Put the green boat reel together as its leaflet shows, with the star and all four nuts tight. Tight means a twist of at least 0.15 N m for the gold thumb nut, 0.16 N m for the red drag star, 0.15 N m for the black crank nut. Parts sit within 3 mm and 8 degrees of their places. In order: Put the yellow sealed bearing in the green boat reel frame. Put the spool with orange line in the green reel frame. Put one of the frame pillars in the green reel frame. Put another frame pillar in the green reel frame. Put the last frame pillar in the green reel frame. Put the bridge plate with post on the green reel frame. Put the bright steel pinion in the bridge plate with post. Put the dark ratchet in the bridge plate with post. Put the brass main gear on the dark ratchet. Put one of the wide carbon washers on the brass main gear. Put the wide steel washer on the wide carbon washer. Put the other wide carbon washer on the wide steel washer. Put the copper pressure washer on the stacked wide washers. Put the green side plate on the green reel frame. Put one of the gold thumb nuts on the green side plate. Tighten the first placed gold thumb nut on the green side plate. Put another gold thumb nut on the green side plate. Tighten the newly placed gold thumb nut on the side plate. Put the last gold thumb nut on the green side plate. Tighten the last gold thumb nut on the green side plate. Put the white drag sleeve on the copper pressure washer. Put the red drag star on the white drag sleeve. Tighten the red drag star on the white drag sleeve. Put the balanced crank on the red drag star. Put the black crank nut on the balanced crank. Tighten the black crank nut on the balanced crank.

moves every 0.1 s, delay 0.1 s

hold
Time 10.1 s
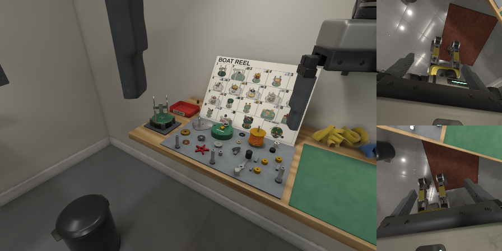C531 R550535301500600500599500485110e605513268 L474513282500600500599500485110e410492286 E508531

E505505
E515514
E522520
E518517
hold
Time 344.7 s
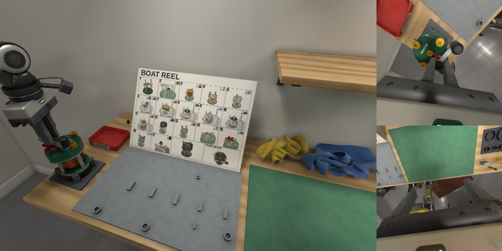C536 R598534287500600500597500477110e622511228 L406582345500600500509500400019e380527277 E513536

L499500497500558501500
L498500498500557501500
L498500498500557500500
L497500499500558500500
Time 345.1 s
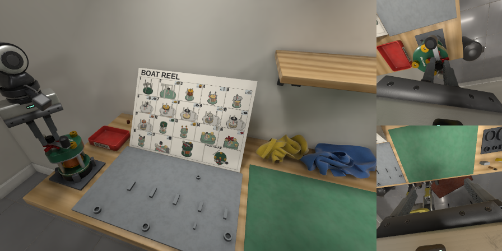C536 R598533287500600500597500477110e622511228 L406582344500600500429500429019e379528276 E513536

L498500500500545500500e500498499
L499500500500521500500
hold
hold
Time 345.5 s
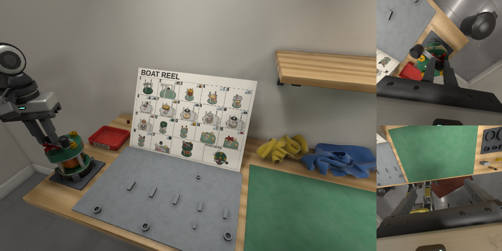C536 R598533287500600500597500477110e622511228 L405582343500600500401500484019e379528276 E513536

L500500500500500500515
L500500500500500500505
L500500500500496500500
L501500501500476500500
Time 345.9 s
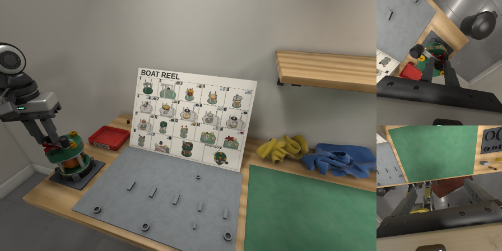C536 R598533287500600500597500477110e622511228 L405582343500600500401500484024e379528276 E513536

L502500501500454500500
L503500502500444500500
L502500502500442500500
L501500502500442500500e502496503
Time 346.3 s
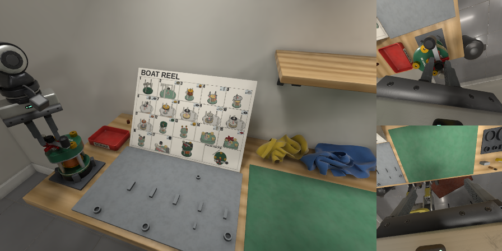C536 R598533287500600500597500477110e622511228 L406582344500600501434501425024e379528276 E513536

L501500502500443500500
L501499503500443500500
L500500503499442500500
L499500503500442500500
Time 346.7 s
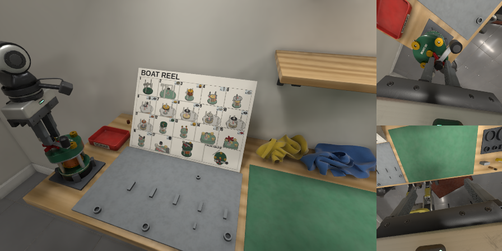C536 R598533287500600500597500477110e622511228 L406582345500600500515500401024e380527277 E513536

L498501502500446500476e501497501
L499500501500467500500
L500499500500489500500
hold
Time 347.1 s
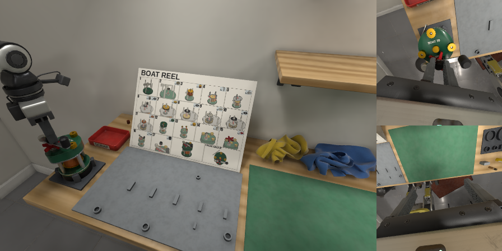C536 R598534287500600500597500477110e622511228 L406582346500600500569500428019e380527278 E513536

L500499500500504500500
L501499499500524500500
L501500498500546500500
L501500498500556500500
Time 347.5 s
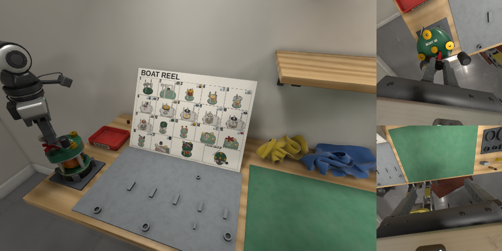C536 R598534287500600500597500477110e622511228 L406582346500600500550500414019e380527278 E513536

L500500498500558500500e499500498
L500500498500558500500
L499500498500557500500
L499500498500557500500
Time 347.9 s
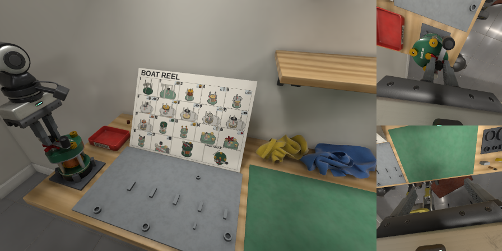C536 R598534287500600500597500477110e622511228 L406583344500600500466500406019e380528277 E513536

L498500498500558500500e499498497
L498500499500558500500
L498500499500554500500
L498500500500534501500
